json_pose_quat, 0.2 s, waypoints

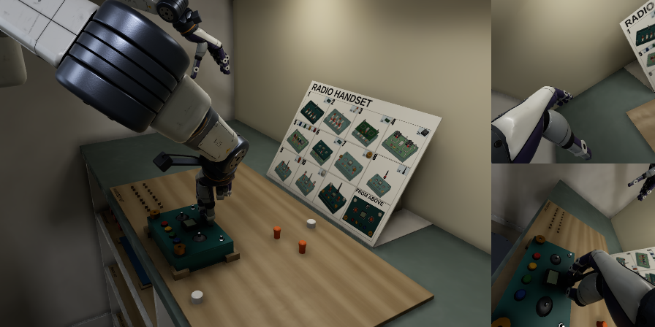R 390 -272 66, 0 0 -100, 37 93 0, 17, tips 15 30 125, 24 62 125, 6 63 125, -10 43 56, -22 42 51. L 664 167 269, 0 0 -100, -100 1 0, 96, tips 15 12 123, 21 -106 124, 4 -106 125, -13 -106 122, -28 -104 102. Base. Camera 21 -934 509, 53 75 -39, 82 -58 0
{"right": {"position": [0.390, -0.272, 0.066], "rotation": [0.001, 0.186, 0.982, 0.001], "gripper": 0.017, "thumb": [0.015, 0.030, 0.125], "index": [0.024, 0.062, 0.125], "middle": [0.006, 0.063, 0.125], "ring": [-0.010, 0.043, 0.056], "little": [-0.022, 0.042, 0.051]}, "left": {"position": [0.664, 0.167, 0.269], "rotation": [0.002, -0.704, 0.710, 0.000], "gripper": 0.096, "thumb": [0.015, 0.012, 0.123], "index": [0.021, -0.106, 0.124], "middle": [0.004, -0.106, 0.125], "ring": [-0.013, -0.106, 0.122], "little": [-0.028, -0.104, 0.102]}, "base": [0.000, 0.000, 0.000]}

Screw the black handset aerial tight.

{"right": {"position": [0.390, -0.271, 0.066], "rotation": [0.002, 0.009, 1.000, 0.001], "gripper": 0.022, "thumb": [0.015, 0.028, 0.125], "index": [0.024, 0.064, 0.125], "middle": [0.006, 0.065, 0.125], "ring": [-0.011, 0.042, 0.056], "little": [-0.021, 0.042, 0.051]}, "left": {"position": [0.664, 0.167, 0.268]}}
